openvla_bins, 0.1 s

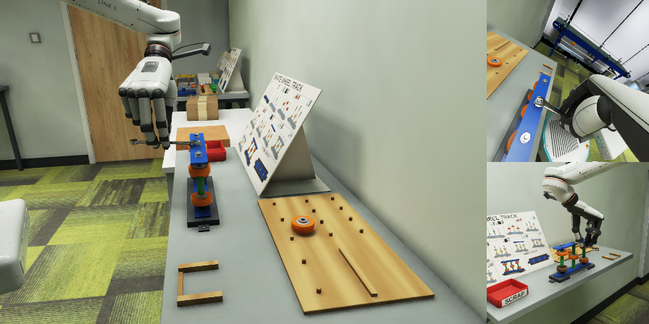R -191 -53 814, 2 96 29, -12 29 -95, 8, tips 21 50 176, 34 79 178, 9 79 177, -14 61 79, -31 59 72. Base. Camera 1192, -2 -94 -35

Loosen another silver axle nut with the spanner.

127 128 128 127 126 129 0 128 128 128 128 128 128 128 128 128 128 128 128 128 128 128 128 128 128
